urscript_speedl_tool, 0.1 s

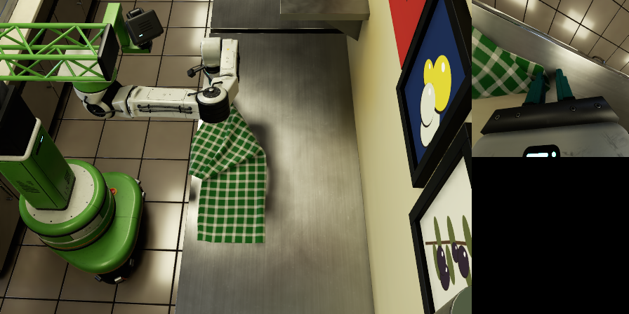R -146 1423 1244, 0 100 0, -52 0 85, 24. Camera 2339, -4 84 54, 100 5 0

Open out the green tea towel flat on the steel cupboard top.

speedl(in_tool([0.000, 0.012, 0.000, 0.00, 0.00, 0.00]), a=5)
rq_move(189)
